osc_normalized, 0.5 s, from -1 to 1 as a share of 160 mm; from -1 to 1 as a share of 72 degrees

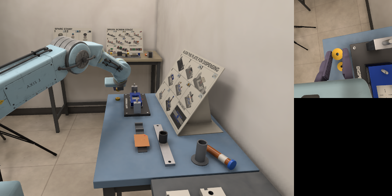R 790 -355 57, 68 2 -73, 3 -100 0, 24. Camera -252 -386 436, 92 -10 -39, -10 -99 2

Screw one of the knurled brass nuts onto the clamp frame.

[-0.251, -0.492, 0.179, 0.000, 0.000, 0.000, 1.00]
